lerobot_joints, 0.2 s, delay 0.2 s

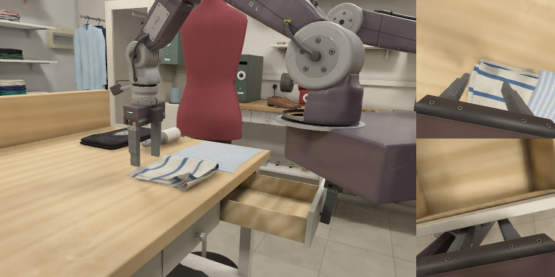R joints -31 64 132 -3 -22 -11, 281 -46 758, 8 7 -99, 71 -71 1, 50. L joints 37 48 91 5 39 5, 424 440 915, 8 -1 -100, 71 -70 6, 74. Torso joints 708. Camera -385 535 1154, 93 -31 -22, -31 -95 4
{"right_j1.pos": -31.4, "right_j2.pos": 64.2, "right_j3.pos": 131.8, "right_j4.pos": -2.9, "right_j5.pos": -21.9, "right_j6.pos": -11.0, "right_grip.pos": 46, "left_j1.pos": 36.6, "left_j2.pos": 47.8, "left_j3.pos": 90.6, "left_j4.pos": 5.0, "left_j5.pos": 38.5, "left_j6.pos": 4.7, "left_grip.pos": 67, "t1.pos": 707.6}

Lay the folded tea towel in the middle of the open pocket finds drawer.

{"right_j1.pos": -33.5, "right_j2.pos": 47.4, "right_j3.pos": 129.8, "right_j4.pos": -3.2, "right_j5.pos": 4.0, "right_j6.pos": -8.1, "right_grip.pos": 46, "left_j1.pos": 36.5, "left_j2.pos": 46.7, "left_j3.pos": 93.0, "left_j4.pos": 5.1, "left_j5.pos": 35.7, "left_j6.pos": 4.6, "left_grip.pos": 67, "t1.pos": 707.7}
